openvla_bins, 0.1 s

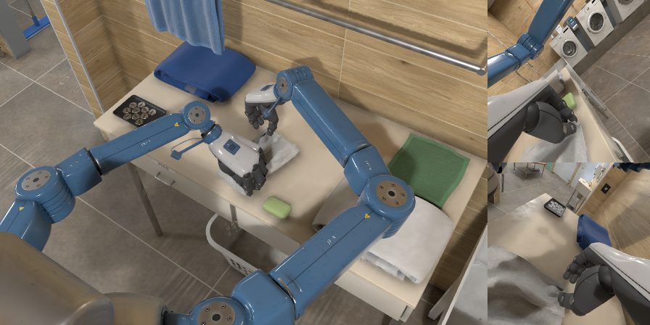R 65 -118 1519, 10 64 76, -69 -51 51, 34, tips 21 39 177, 29 94 178, 6 94 178, -18 95 173, -39 98 155. L 15 77 1387, 29 62 73, -76 -31 57, 0, tips 20 -56 177, 31 -73 179, 5 -73 178, -18 -70 173, -39 -73 155. Camera 2051, -7 -62 -79

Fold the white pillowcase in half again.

128 121 125 129 124 127 64 128 128 128 128 128 128 128 128 128 128 128 128 128 128 128 128 128 128 128 128 128 0 128 128 128 128 128 128 128 128 128 128 128 128 128 128 128
